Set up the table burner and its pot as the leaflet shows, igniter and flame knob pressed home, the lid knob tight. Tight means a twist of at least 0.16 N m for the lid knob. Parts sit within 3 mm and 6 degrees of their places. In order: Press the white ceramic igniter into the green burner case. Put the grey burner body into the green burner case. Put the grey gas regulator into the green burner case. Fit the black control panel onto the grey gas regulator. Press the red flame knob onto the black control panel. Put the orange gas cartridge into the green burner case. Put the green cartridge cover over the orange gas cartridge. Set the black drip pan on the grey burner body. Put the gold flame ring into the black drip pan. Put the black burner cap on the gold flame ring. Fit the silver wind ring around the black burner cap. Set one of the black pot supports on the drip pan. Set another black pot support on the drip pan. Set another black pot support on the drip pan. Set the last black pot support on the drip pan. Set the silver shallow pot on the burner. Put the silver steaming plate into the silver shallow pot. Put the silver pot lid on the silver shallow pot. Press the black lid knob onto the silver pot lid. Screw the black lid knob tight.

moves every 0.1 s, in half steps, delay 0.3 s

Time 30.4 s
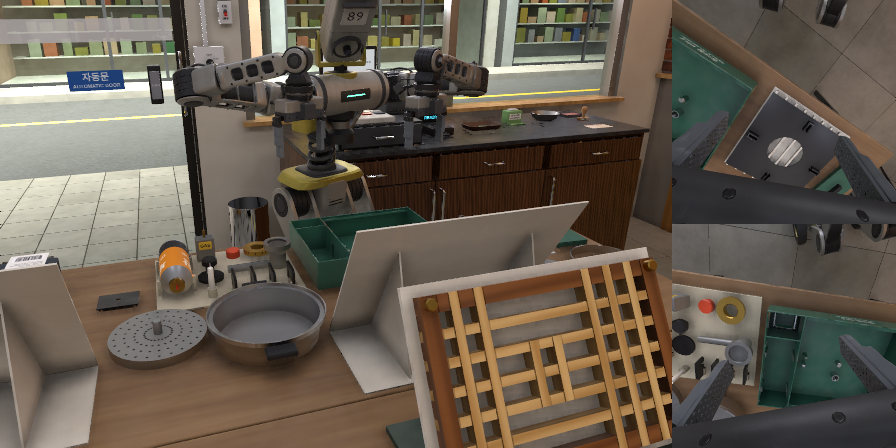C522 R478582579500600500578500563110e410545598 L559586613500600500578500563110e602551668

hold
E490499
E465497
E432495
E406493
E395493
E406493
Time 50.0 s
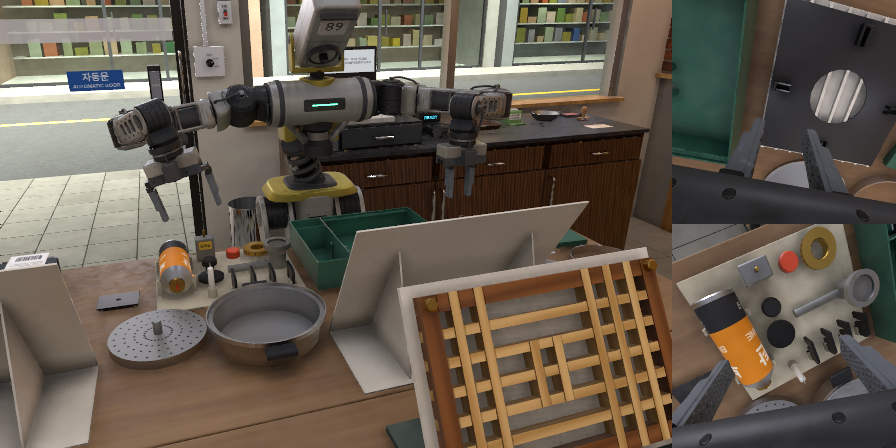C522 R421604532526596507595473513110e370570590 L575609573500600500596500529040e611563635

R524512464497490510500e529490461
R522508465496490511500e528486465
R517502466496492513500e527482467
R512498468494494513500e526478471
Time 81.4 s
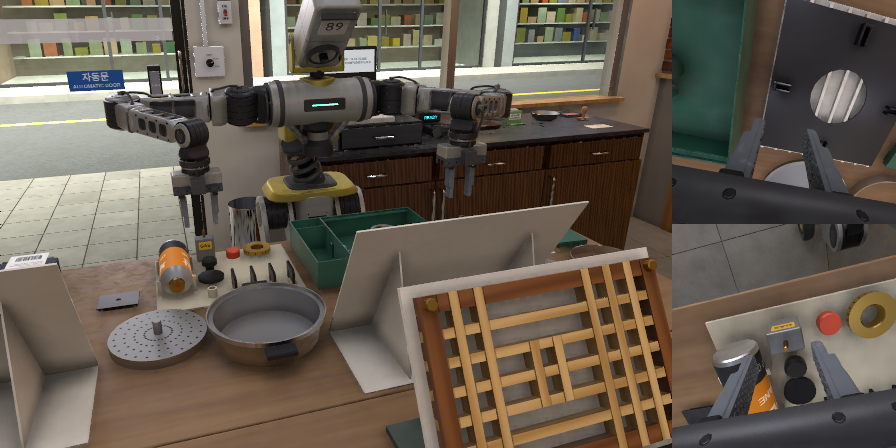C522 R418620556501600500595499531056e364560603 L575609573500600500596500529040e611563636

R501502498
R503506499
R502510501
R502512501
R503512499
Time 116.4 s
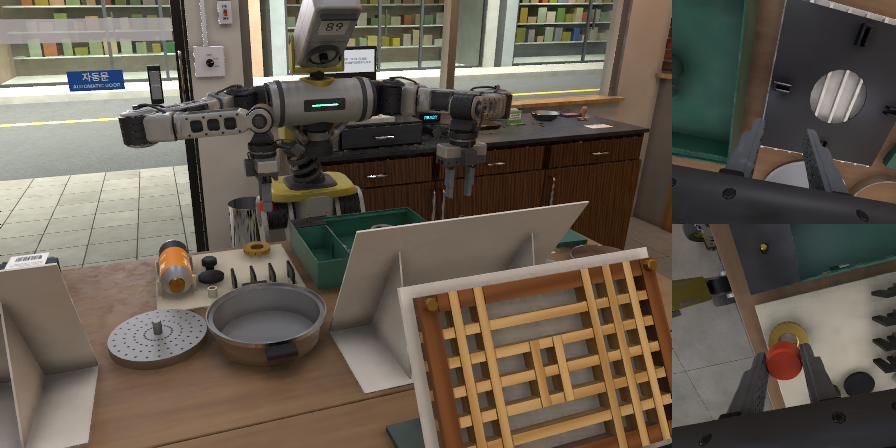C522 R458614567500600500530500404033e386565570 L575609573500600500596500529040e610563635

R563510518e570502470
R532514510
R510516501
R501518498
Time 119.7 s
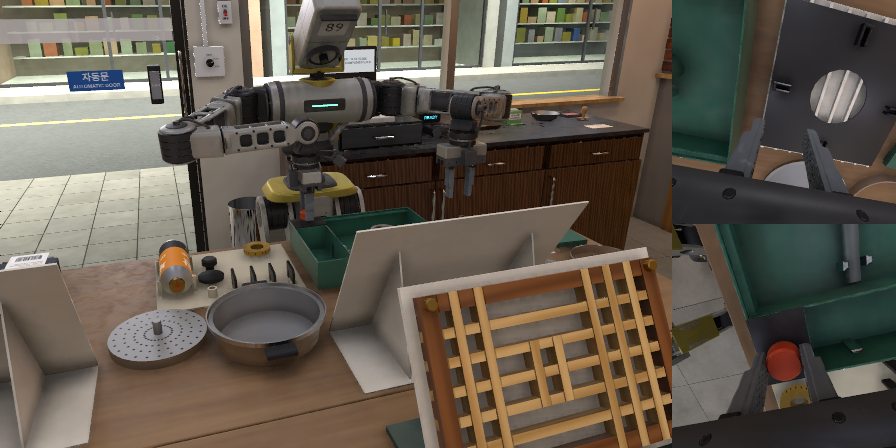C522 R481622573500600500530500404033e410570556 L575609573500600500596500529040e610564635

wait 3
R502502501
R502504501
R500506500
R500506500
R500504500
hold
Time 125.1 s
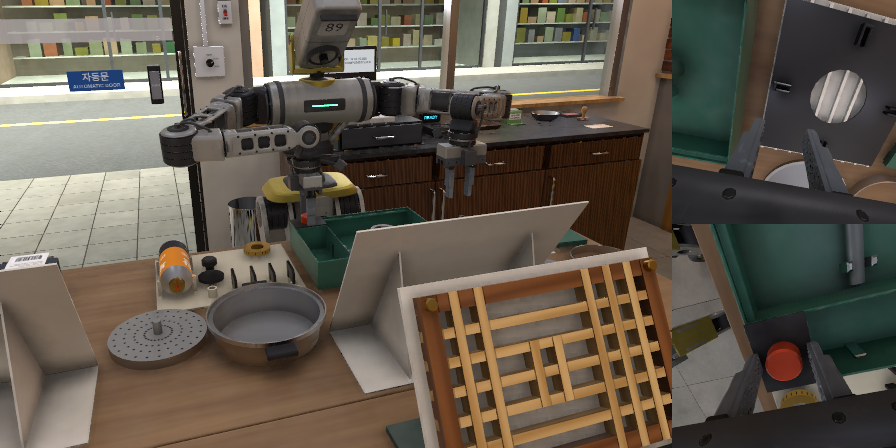C522 R481625573500600500530500404050e411572556 L575609573500600500596500529040e610564635

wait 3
R500488500
R500474500
R500458500
R497448501
R490450499500502500500
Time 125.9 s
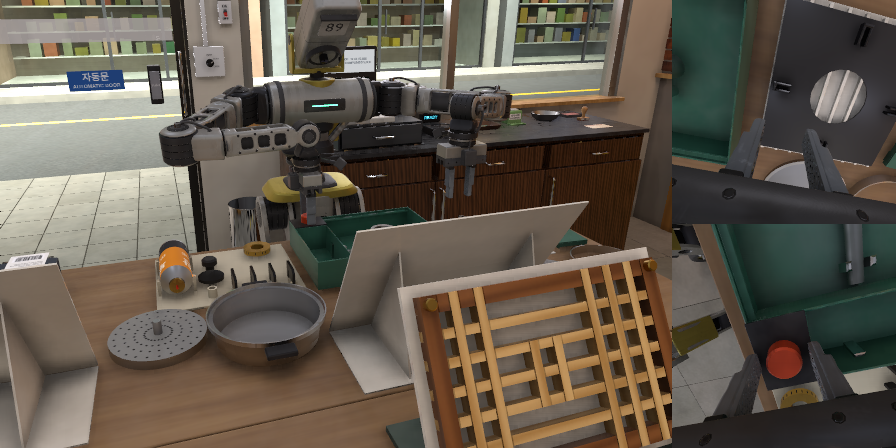C522 R481624573500600500530500404050e411572556 L575609573500600500596500529040e610564635

R482456492500508500500
R470466482500518500500
R457478476499528502500
R449488469499532502500
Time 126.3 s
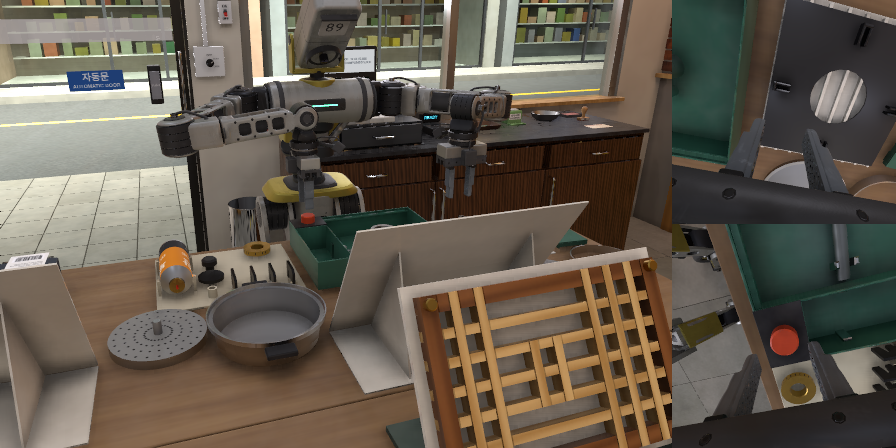C522 R480614573500600500529500404050e410567556 L575609573500600500596500529040e610564635

R446496466500532500532
R446498466500534500500
R446498466500534500500
R448500466500532500500
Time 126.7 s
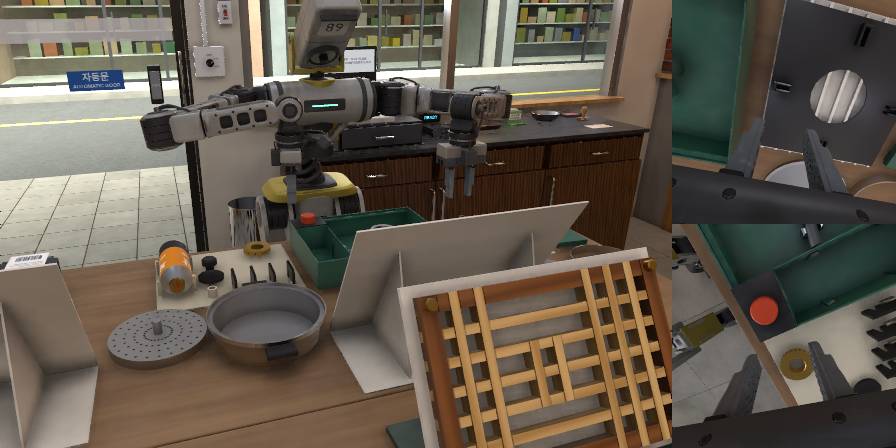C522 R470608567500600500508500400050e401564560 L575609573500600500596500529040e610564635

R450502467500532500500
R449504469500532500500
R449504469500532500500
R447502468499532502500
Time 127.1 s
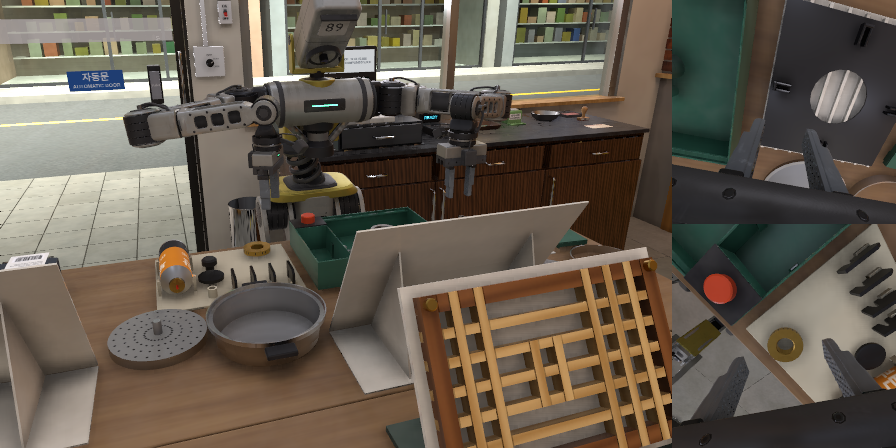C522 R460608561500600500486500401078e388564568 L575609573500600500596500529040e611564635

R447500468499534502500
R446500466500534500500
R446500466500532500500
R446500466500532500500
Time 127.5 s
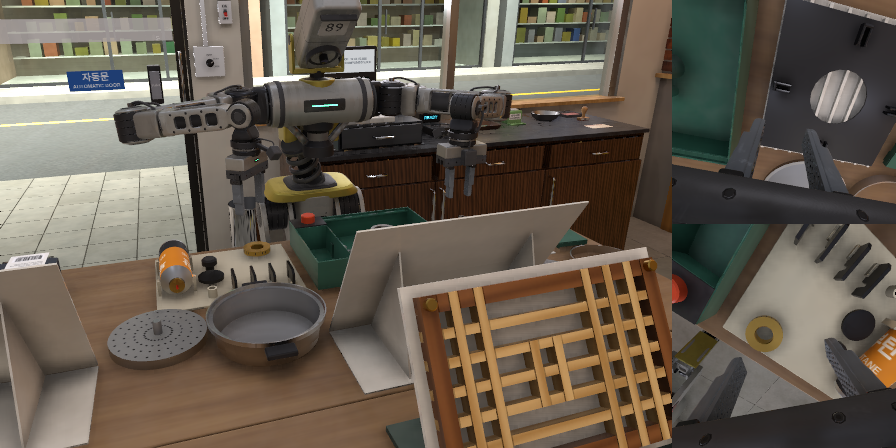C522 R447609553500600500459500409082e380564575 L575609573500600500596500529040e610564635

R448500466499532502500
R448500466499532502500
R450500465498532499500
R450500465498532499500
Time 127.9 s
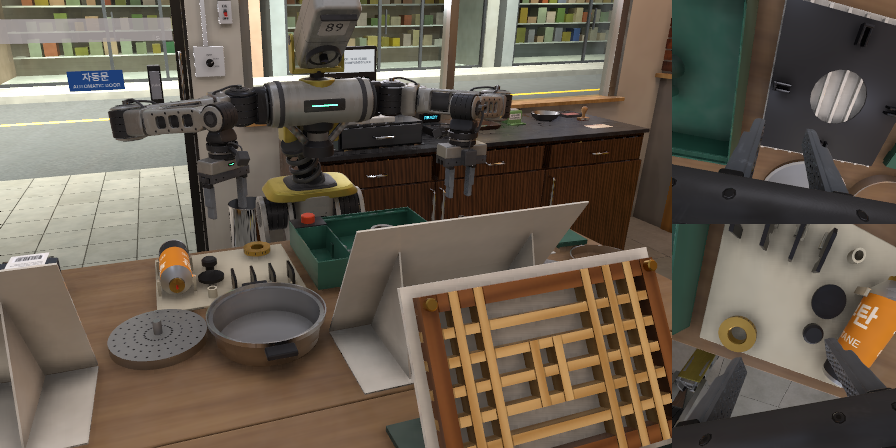C522 R435609546500600500437500422082e374563582 L575609573500600500596500529040e610564635

R446502464500532500500
R445500461500534500500
R445500463500534500500
R444504465499532502500
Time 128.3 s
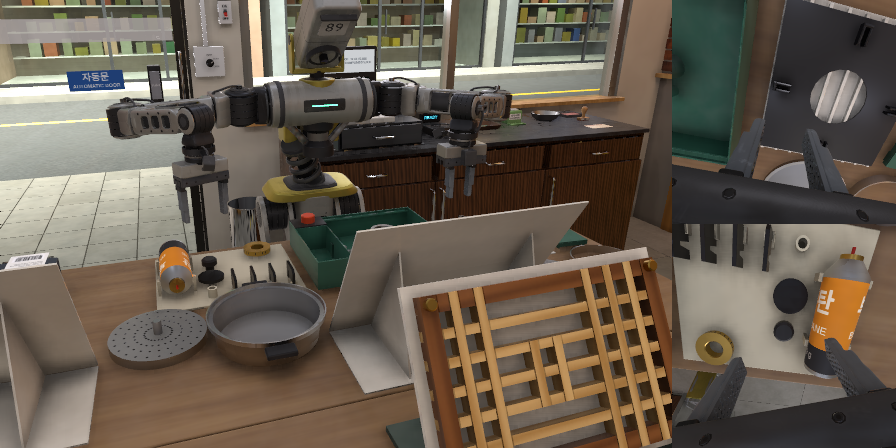C522 R424609538500600500420500439082e371563587 L575609573500600500596500529040e610564635

R445510468499530502500
R463512478500522500500
R482514490500514500500
R495516496
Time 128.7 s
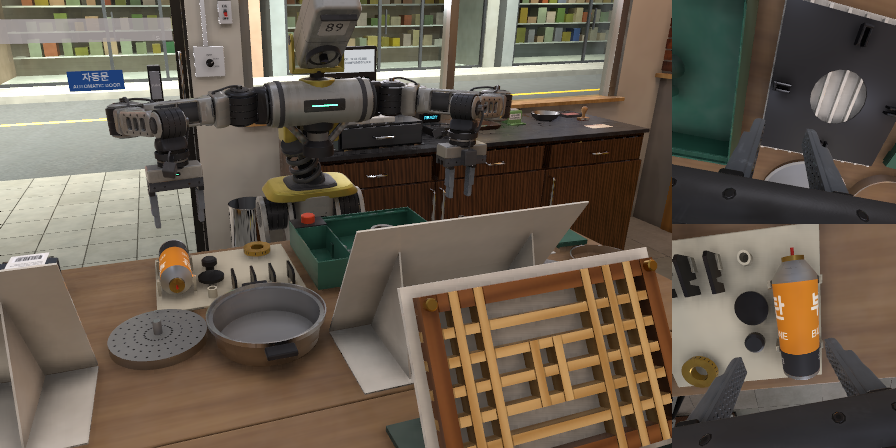C522 R413609531500600500409500459082e370563589 L575609573500600500596500529040e610564635

R499516497
hold
R502502501
hold
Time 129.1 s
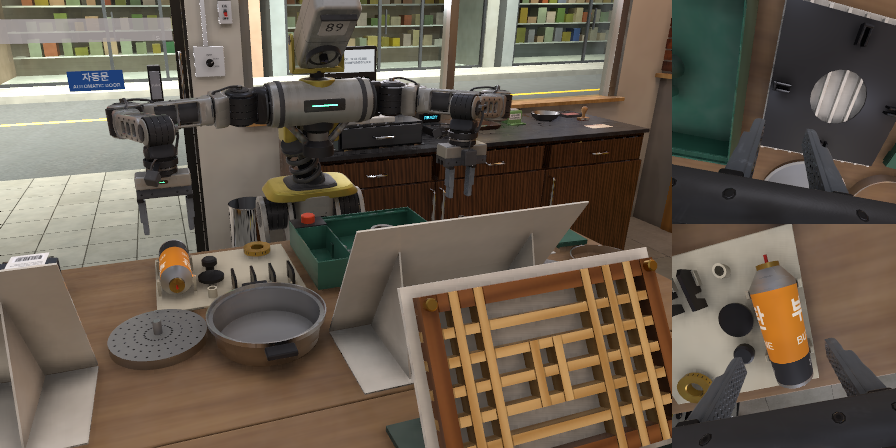C522 R408613528500600500405500470082e370563589 L575609573500600500596500529040e610564635

hold
hold
R500504500
R500508500
R499512502
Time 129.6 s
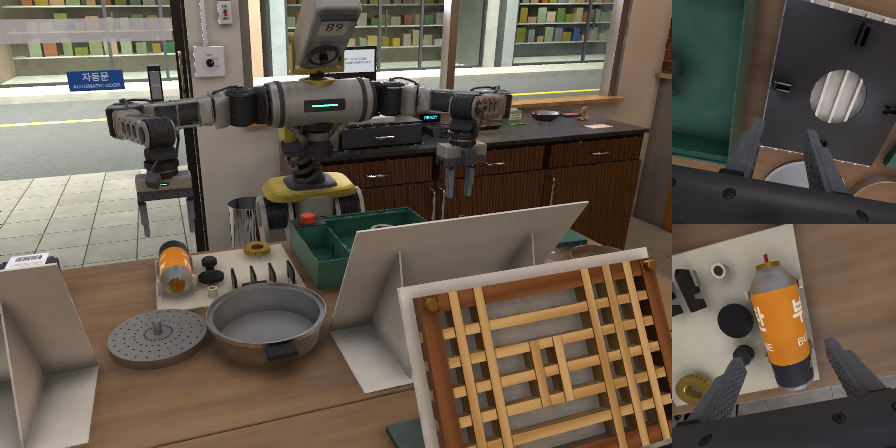C522 R408614528500600500405500470082e370563589 L575609573500600500596500529040e610564635

R499512502
R499512502
R500512500
R500510500500502500500
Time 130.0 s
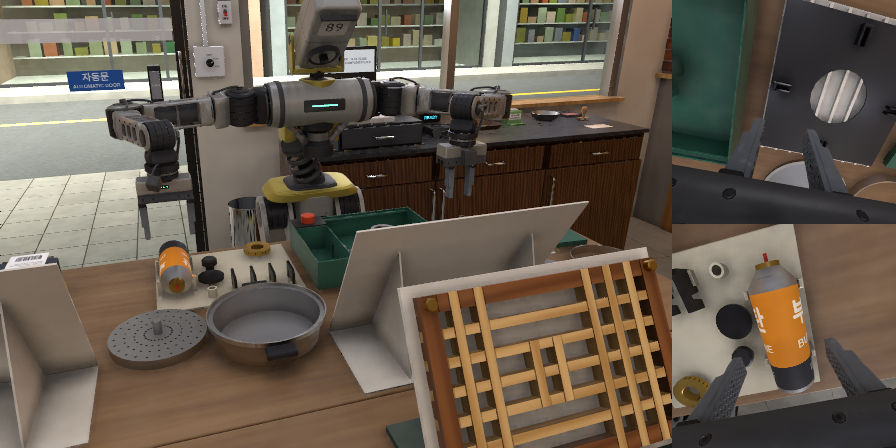C522 R408615528500600500405500470082e370563589 L575609573500600500596500529040e610564635

R499510502
R501510503
R502512501
R500512500
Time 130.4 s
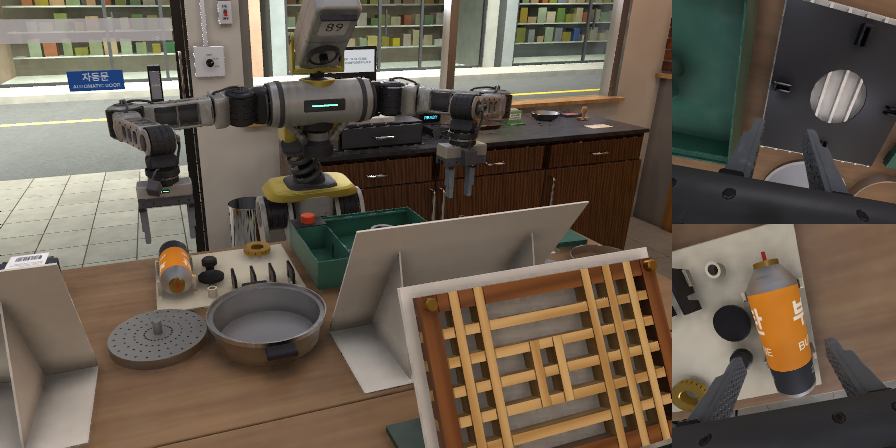C522 R408618528500600500405500470082e370564589 L575609573500600500596500529040e610564635

R500512500
R500510500
R500512500
R500512500
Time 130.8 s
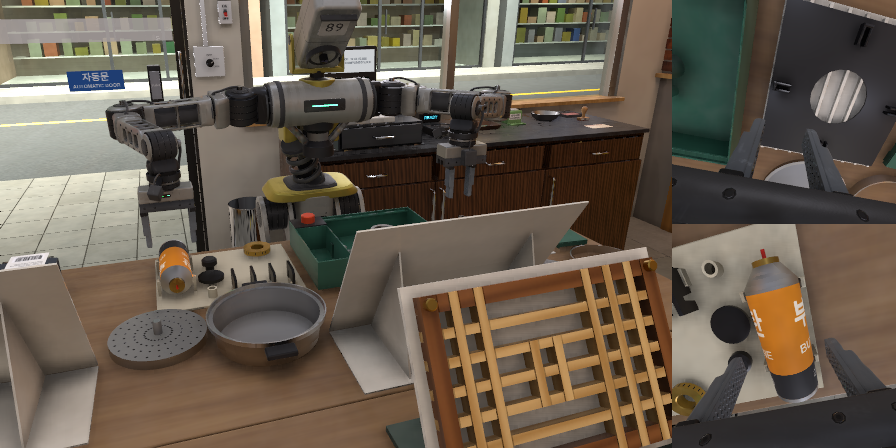C522 R408620528500600500404500470082e370564590 L575609573500600500596500529040e610564635

R500512500
R500512500
R500512500
R500512500
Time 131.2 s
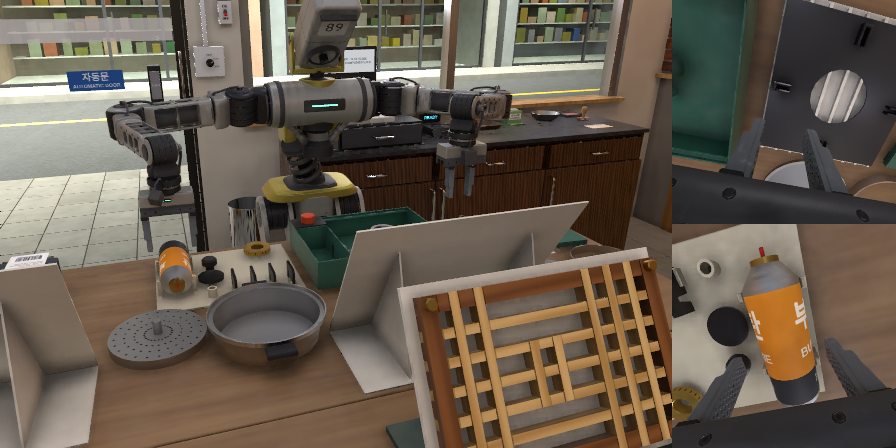C522 R408623529500600500404500470082e370565590 L575609573500600500596500529040e610564635

R500512500
R500510500
R500510500e498494499
R500512500
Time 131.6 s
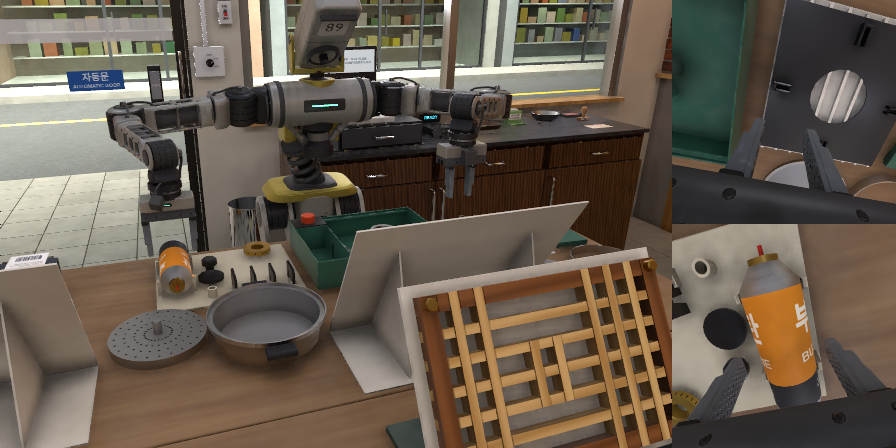C522 R408626529500600500404500470082e370565589 L575609573500600500596500529040e610564635

R500512500
R502512501
R502512501
R499512502
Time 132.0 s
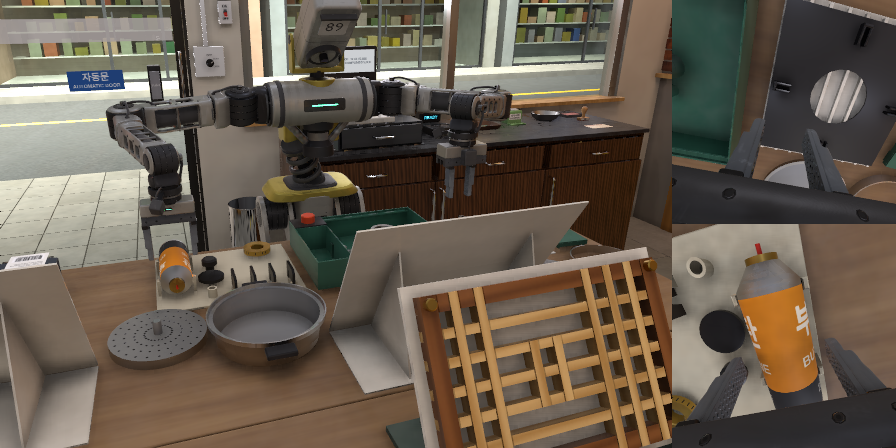C522 R408628528500600500404500470082e370564589 L575609573500600500596500529040e610563635

R500512500
R501510498
R500506500
hold
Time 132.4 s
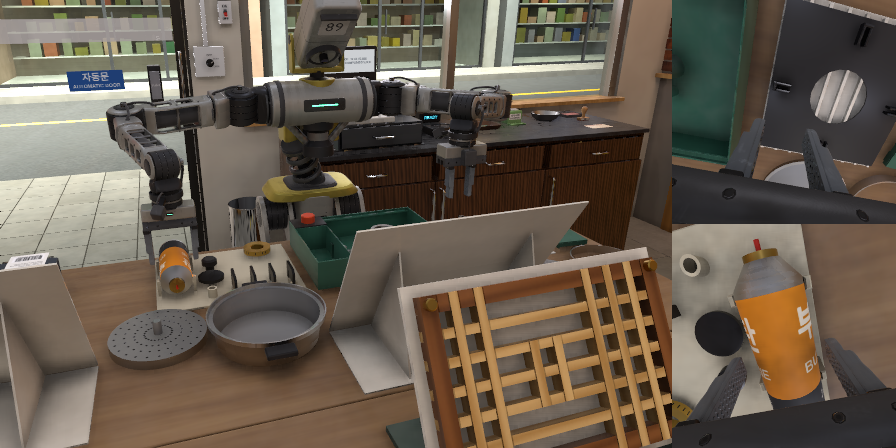C522 R408631529500600500404500470082e370565589 L575609573500600500596500529040e610563635

hold
hold
R500500500500500500460
R500500500500500500460
R500500500500500500460
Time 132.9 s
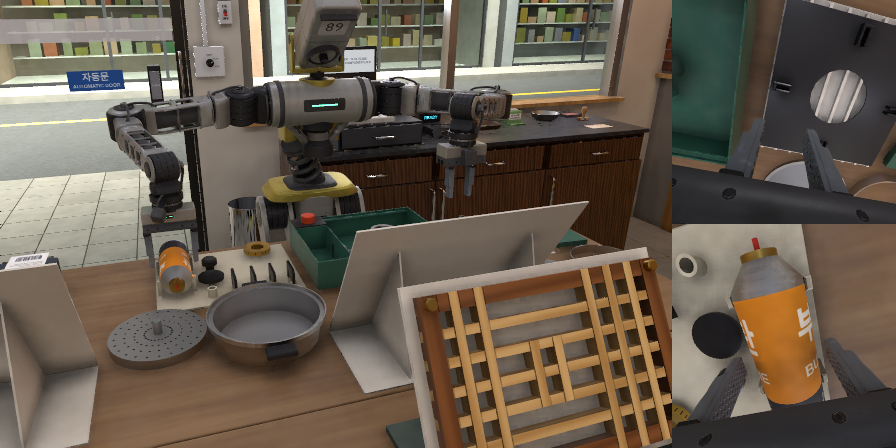C522 R408632529500600500404500470082e370565589 L575609573500600500596500529040e610563635

R500500500500500500490
R500500500500500500490
R500500500500500500490
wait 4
R500498500
R498494499
R498490499
R501488498
R501488498
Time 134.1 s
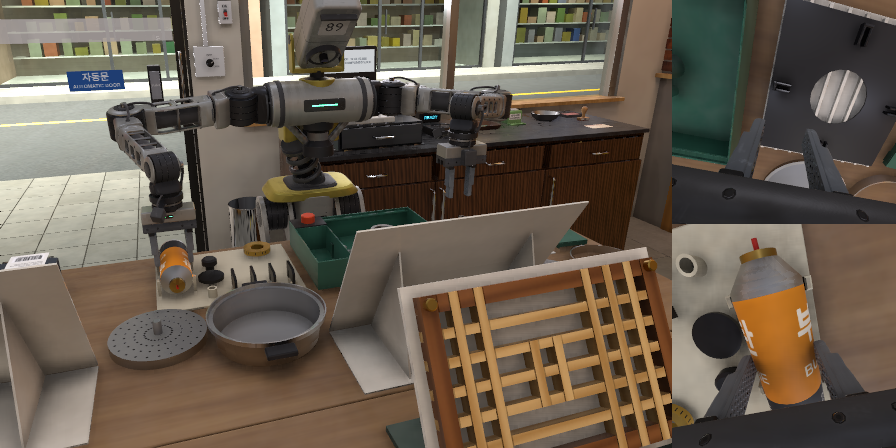C522 R408632529500600500404500470061e370565589 L575609573500600500596500529040e610563635

R500490500
R500492500
hold
hold
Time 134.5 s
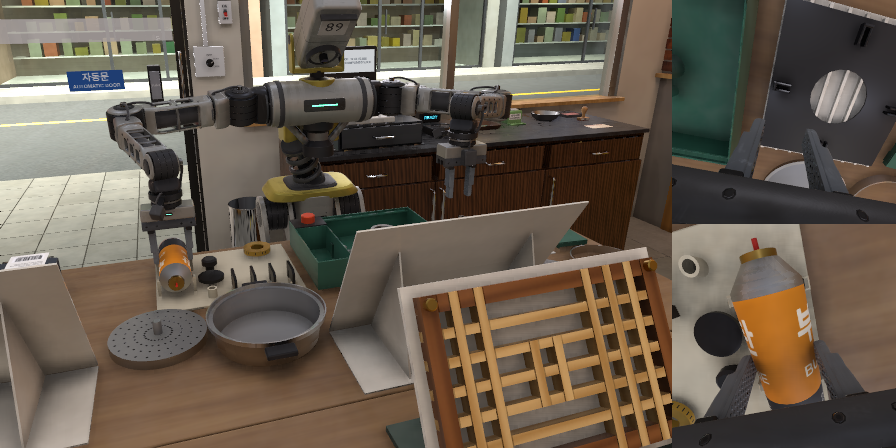C522 R408630528500600500404500470061e370565589 L575609573500600500596500529040e610563635

hold
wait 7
R499484502
R499470502
R502454501
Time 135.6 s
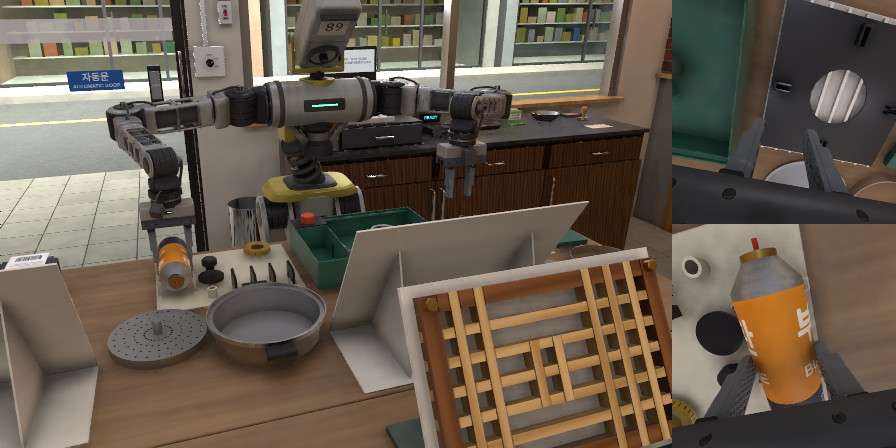C522 R408629528500600500404500470061e370565589 L575609573500600500596500529040e610563635

R502442501500498500500
R506440502500492500500
R512446502500486500500
R521454500500476500500
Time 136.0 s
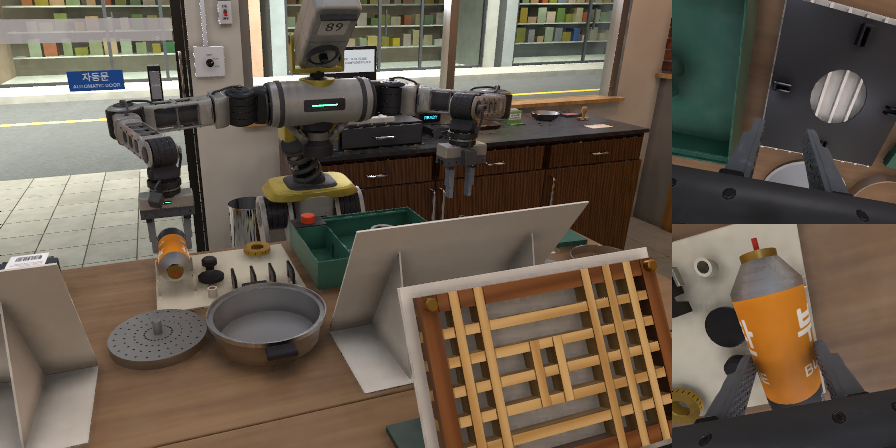C522 R408622529500600500405500470061e370564590 L575609573500600500596500529040e610563635

R529460501500466500500
R533464502500462500500
R532464504500462500500
R532470506500462500500
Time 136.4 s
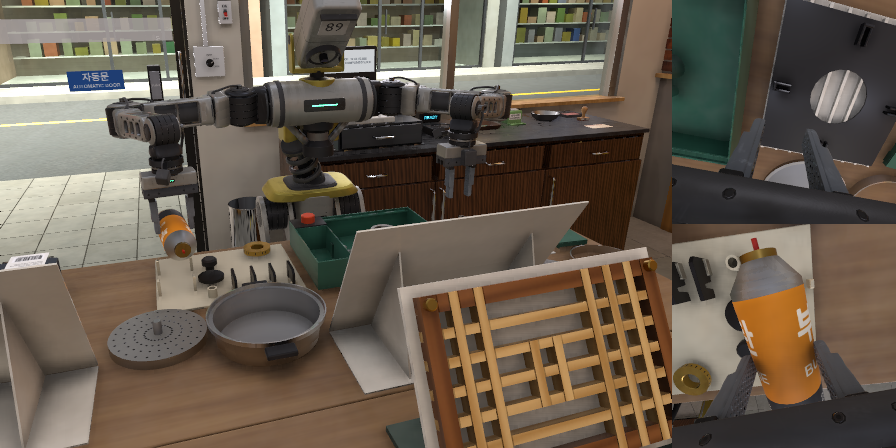C522 R411611529500600500410500457061e370563589 L575609573500600500596500529040e610563635

R532476506500462500500
R532482504500462500500
R535488503500462500500e512494481
R538492506500462500500
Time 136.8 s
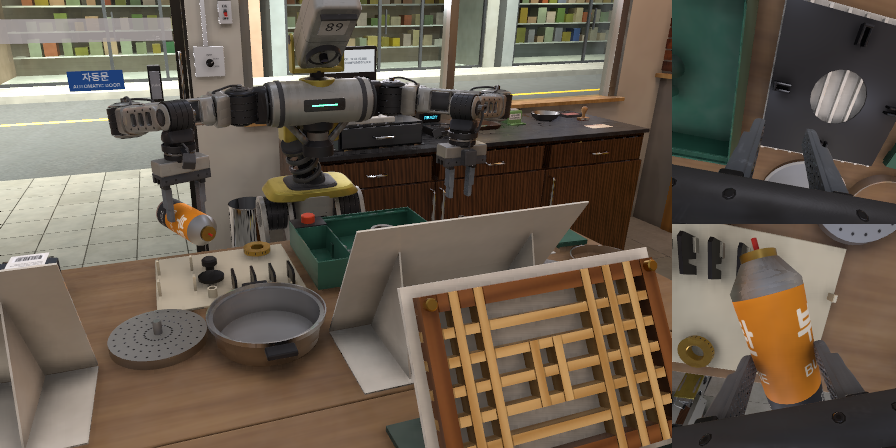C522 R418605530500600500426500432061e372562585 L575609573500600500596500529040e610563635

R539496508500462500500
R537498508500462500500
R539496504500462500500
R539496504500462500500
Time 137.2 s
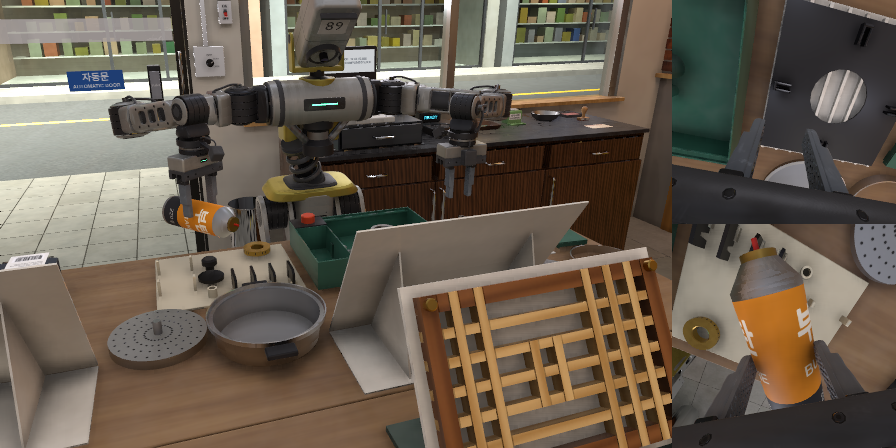C522 R425603531500600500446500416061e375561581 L575609573500600500596500529040e610563635

R540498506500462500500
R540498506500464500500
R538498506500464500500e517494480
R538498506501462498500
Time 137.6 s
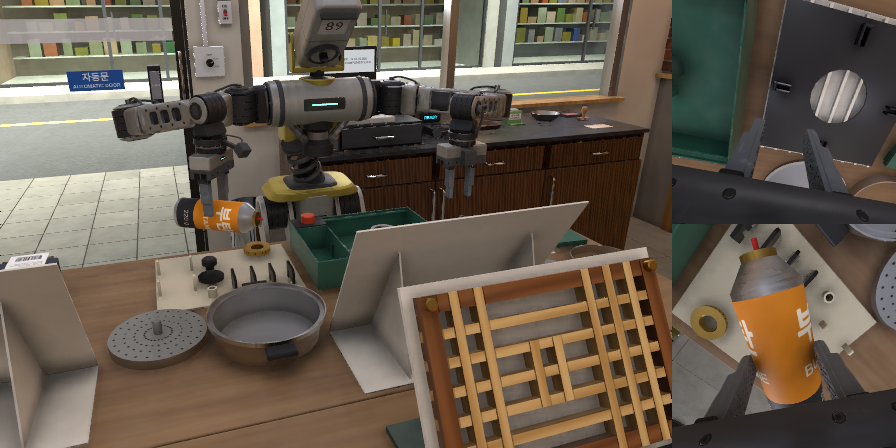C522 R434602532500600500476500403061e379562577 L575609573500600500596500529040e611563635

R540498506501462498500
R538498506500462500500
R537498508499462502500
R537498508500462500500
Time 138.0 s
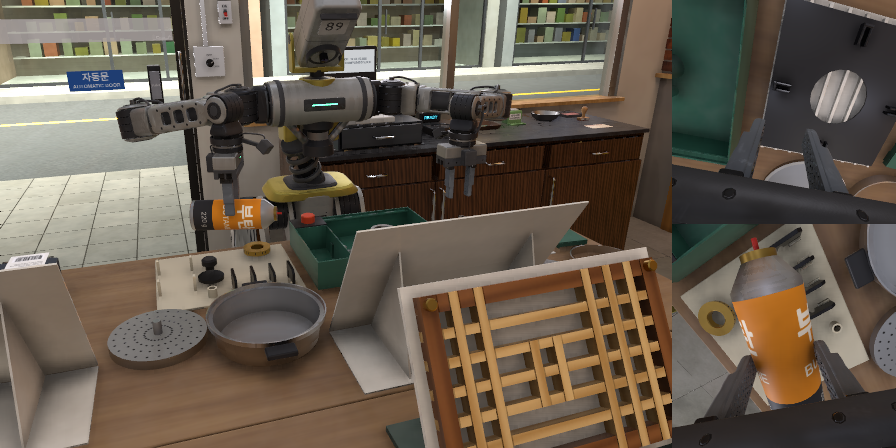C522 R442602533500600500501500400061e383561573 L575609573500600500596500529040e611563635

R536498505500462500500
R537498503500462500500
R537498503500462500500
R536498505500462500500
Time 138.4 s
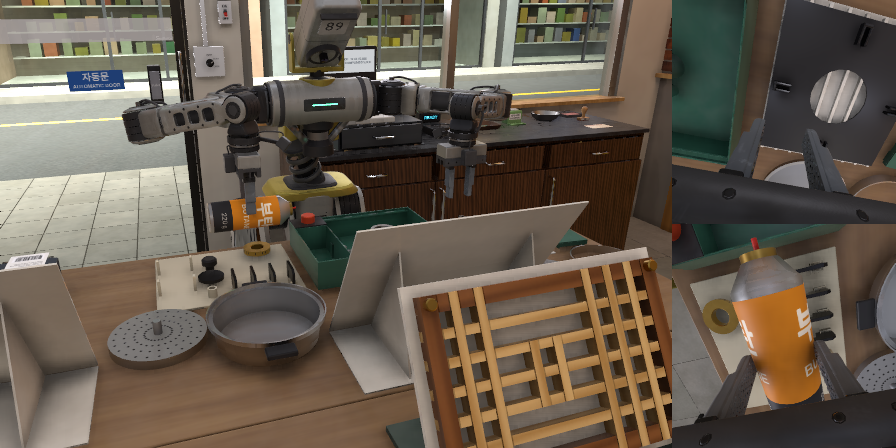C522 R451602535500600500534500406061e388562568 L575609573500600500596500529040e611563635

R537496508500464500500
R539498508500464500500
R540500506500462500500e526494483
R539500504500462500500
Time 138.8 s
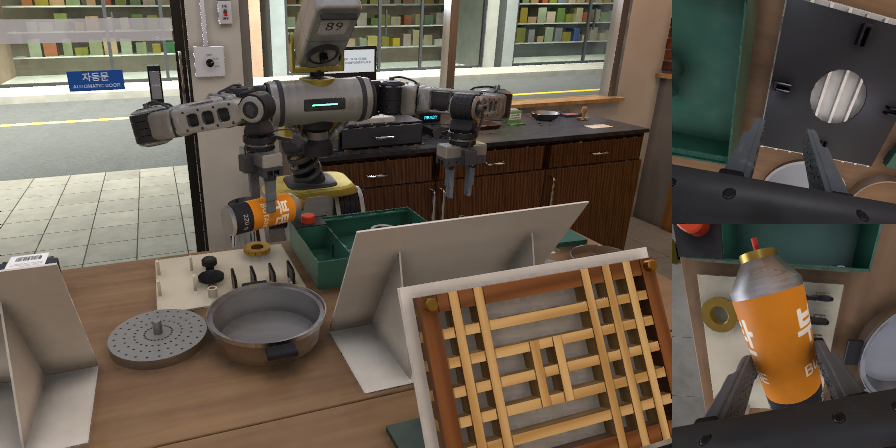C522 R459602536500600500559500420061e394562564 L575609573500600500596500529040e610563635

R539498504499462497500
R538498506500462500500
R537496508500462500500
R536496507500462500500
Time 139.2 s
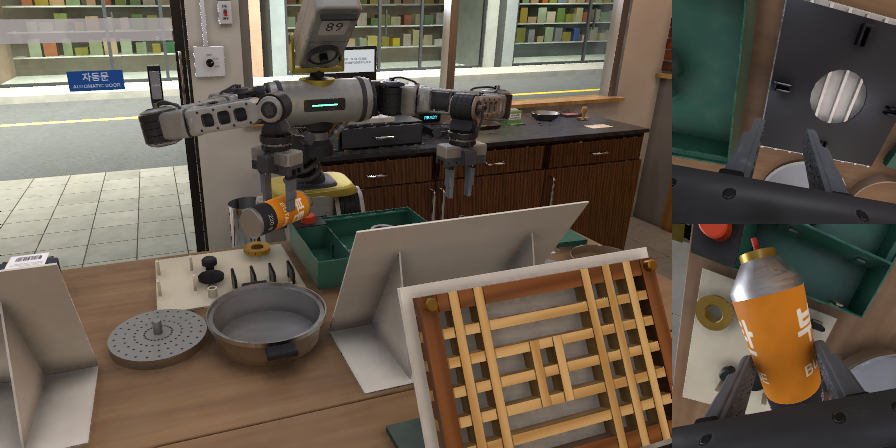C522 R468603537500600500580500440061e400561560 L575609573500600500596500529040e610563635

R534496505500462500500
R533496502500462500500
R533498502498462499500
R532502504498462499500
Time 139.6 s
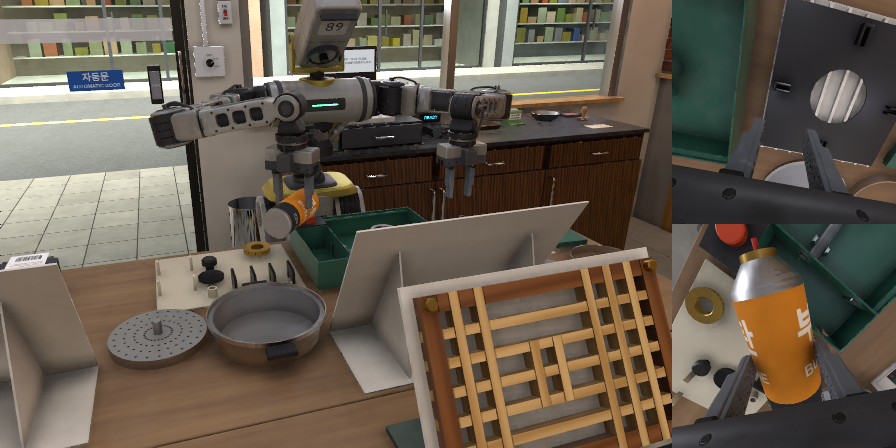C522 R476602538500600500594500466061e407562557 L575609573500600500596500529040e610563635

R530506505500464500500
R529508507500464500500
R531510508500462500500
R527516507500462500500
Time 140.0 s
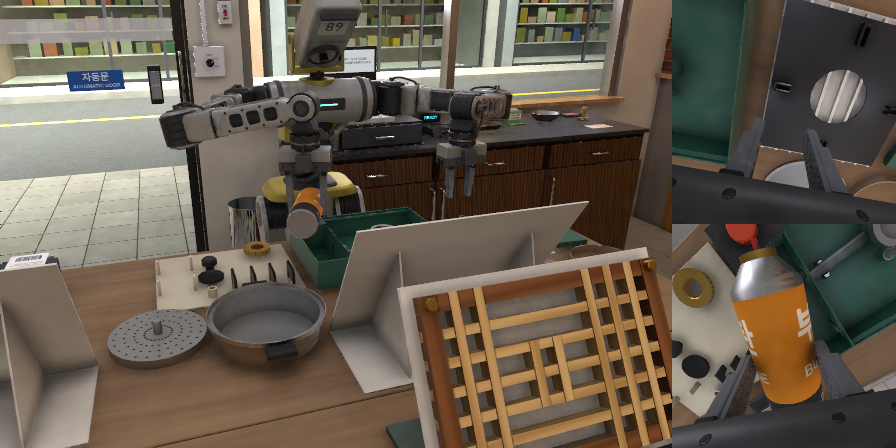C522 R483603539500600499600500494061e413562555 L575609573500600500596500529040e610563635

R522522505500464500500
R514524502500478500500
R508526502500492500500
R504524501
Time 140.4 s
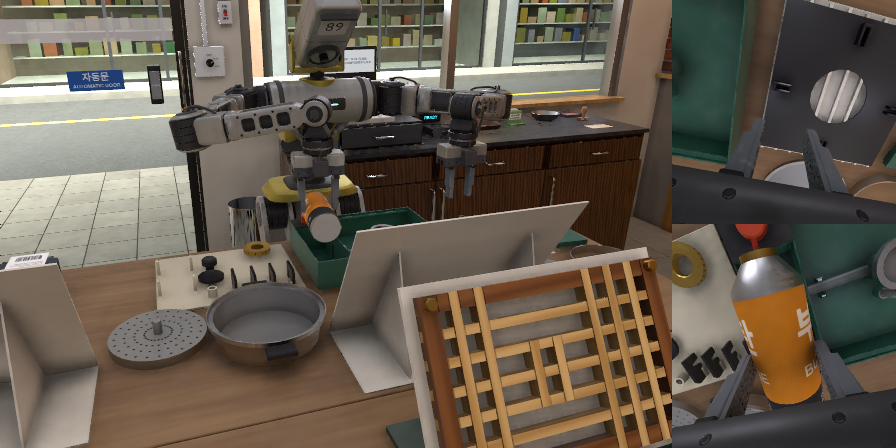C522 R489606541500600500597500523061e419563554 L575609573500600500596500529040e610563635

R503518499
R501510498
hold
hold
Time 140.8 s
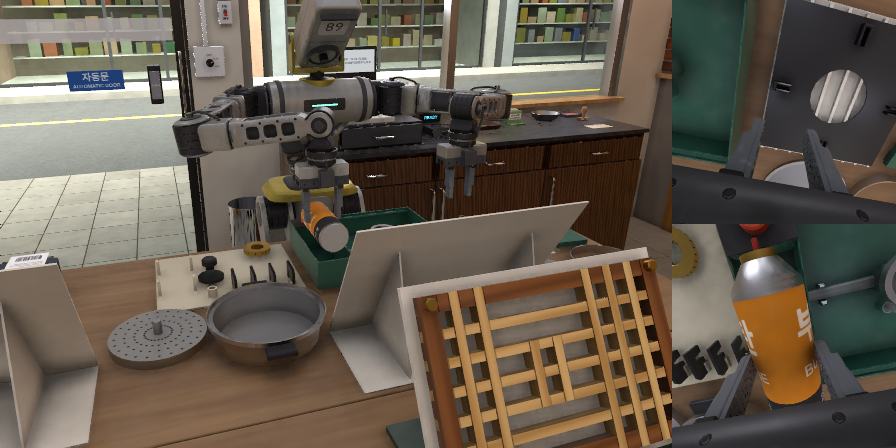C522 R491612541500600500595500530061e420566553 L575609573500600500596500529040e610563635

hold
R499498502
R499500502
R499504502500498500500
R499506502
R500506500
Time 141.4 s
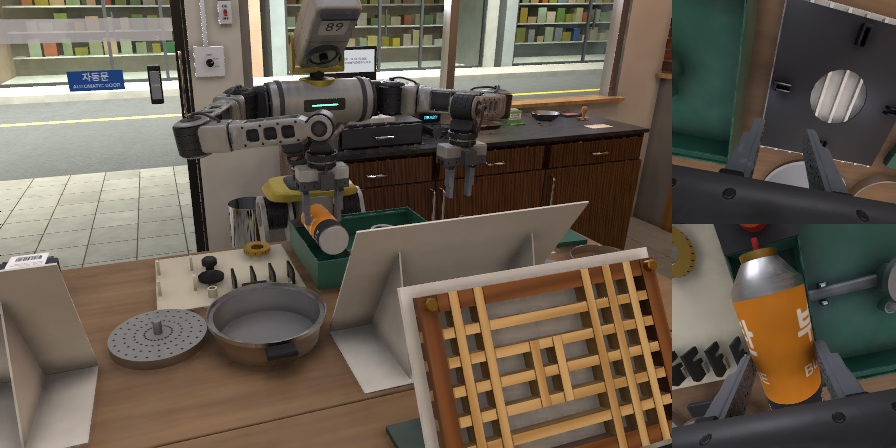C522 R491613541500600500596500530061e420567553 L575609573500600500596500529040e610563635

R500508500
R498510499
R498510499
R498508499
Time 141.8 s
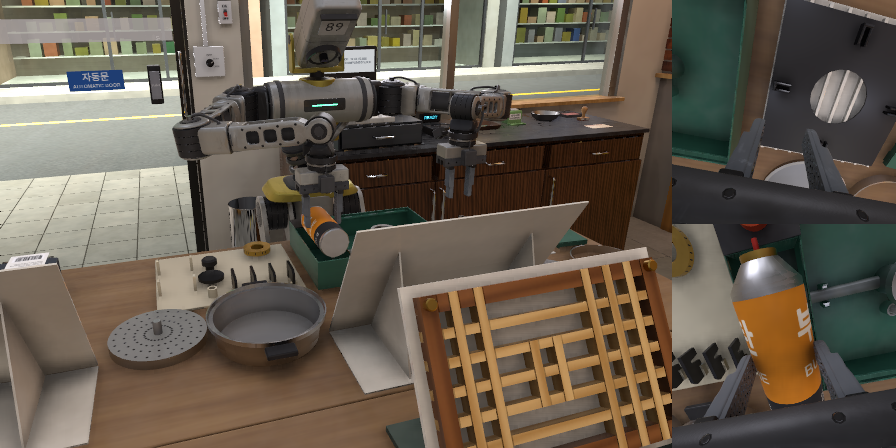C522 R491615541500600500595500530061e420567554 L575609573500600500596500529040e610563635

R500506500
R500506500
R500506500
R500504500
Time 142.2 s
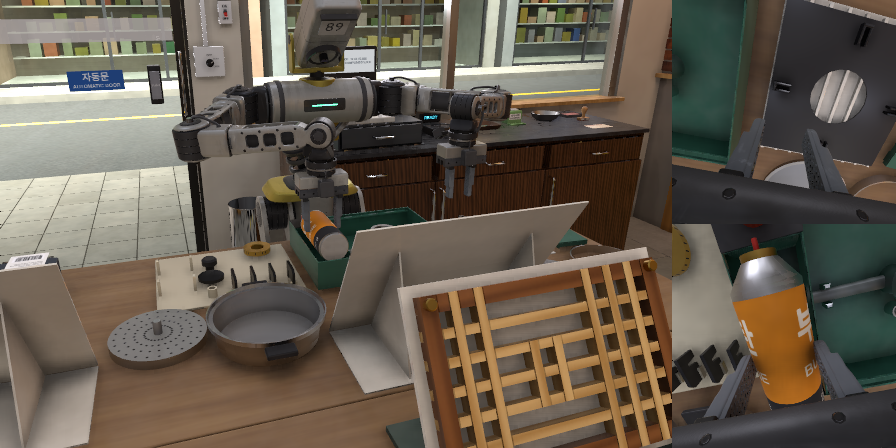C522 R491617541500600500595500530061e420568554 L575609573500600500596500529040e610563635

R502504501
R502506501
R501506498
R501506498
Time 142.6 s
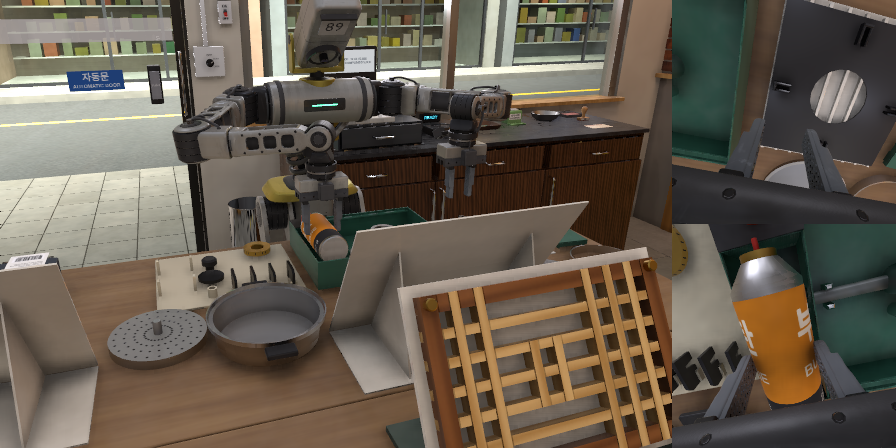C522 R491619541500600500595500530061e420569554 L575609573500600500596500529040e610563635

R500506500
R500506500
R500508500
R500508500
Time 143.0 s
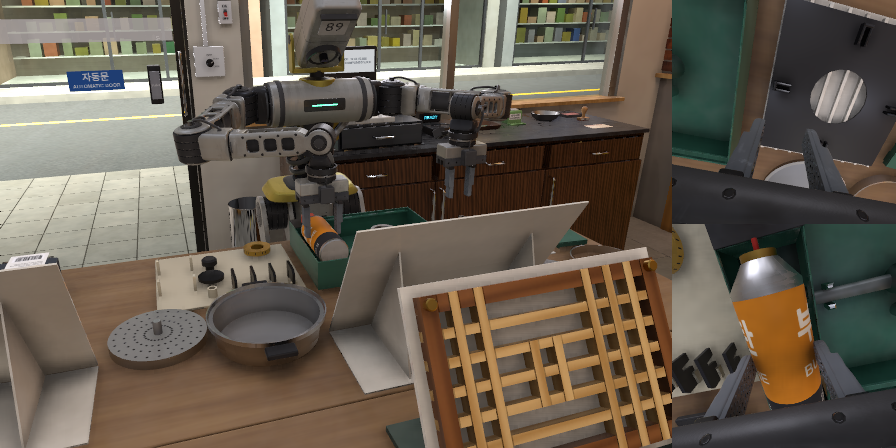C522 R491621540500600500595500530061e420570554 L575609573500600500596500529040e610563635

R500508500
R500508500
R500508500
R500506500
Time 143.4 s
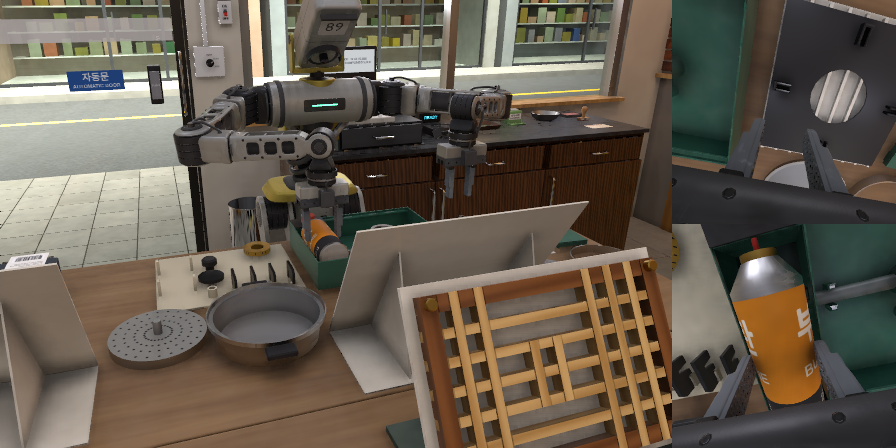C522 R491623540500600500595500530061e420571554 L575609573500600500596500529040e610563635

R500508500
R500508500
R500508500
R499506502
